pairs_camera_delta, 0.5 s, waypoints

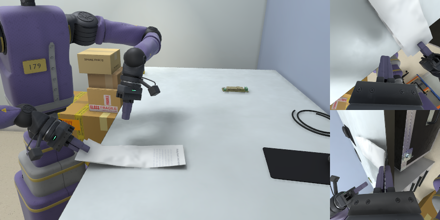R -226 110 748, 81 54 22, -58 74 33, 2. L -121 17 831, -17 98 13, -70 -3 -71, 0. Camera 1176, 1 -92 -40

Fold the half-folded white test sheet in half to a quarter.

R: position x=+16 y=-54 z=-21 rotation rx=+0.5 ry=-1.1 rz=+6.6 grip=-2 | L: position x=-6 y=+5 z=-3 rotation rx=-10.3 ry=-16.6 rz=+2.7 grip=+1
